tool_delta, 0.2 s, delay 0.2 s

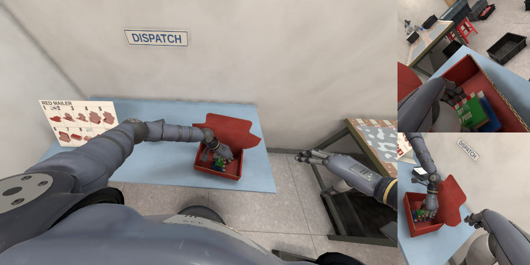R 357 419 132, -7 98 20, -40 -21 89, 96, tips 15 -12 123, 21 106 124, 4 107 125, -12 107 122, -28 104 102. L 131 718 305, 0 100 0, -97 0 26, 56, tips 15 -7 124, 21 -79 125, 4 -79 125, -12 -78 122, -27 -92 108. Base. Camera 1569, 0 82 57, 100 0 0

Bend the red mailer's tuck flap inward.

R500500500t500500500i500500500m501500500r500500500l500500500 L500500500500500500539t500520498i500473499m500472500r500474500l500491496 B500500500
